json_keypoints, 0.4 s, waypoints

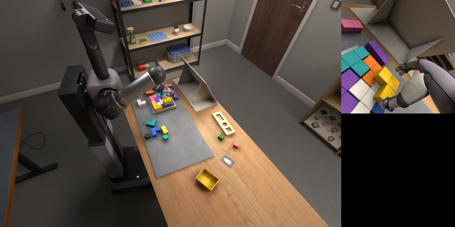R 395 133 920, 1 1 -100, 98 20 1, 67, tips 12 -1 104, 20 78 106, 6 79 105, -8 34 55. Base. Camera 280 -789 1820, 10 64 -76, 99 -17 -1
{"arm": {"points": [394.7, 132.4, 1040.3, 352.8, 124.4, 920.0, 438.0, 142.1, 920.6], "thumb": [12.1, -0.9, 104.3], "index": [20.2, 78.4, 105.6], "middle": [5.7, 79.1, 105.1], "ring": [-8.5, 33.5, 54.6]}, "base": [0.0, 0.0, 0.000]}

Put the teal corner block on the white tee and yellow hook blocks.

{"arm": {"points": [394.1, 132.1, 1096.5, 352.6, 124.1, 976.2, 437.0, 141.7, 976.8], "thumb": [12.2, -0.8, 104.3], "index": [20.1, 78.2, 105.5], "middle": [5.6, 79.7, 105.1], "ring": [-8.3, 33.9, 55.5]}, "base": [-0.1, -0.1, 0.000]}
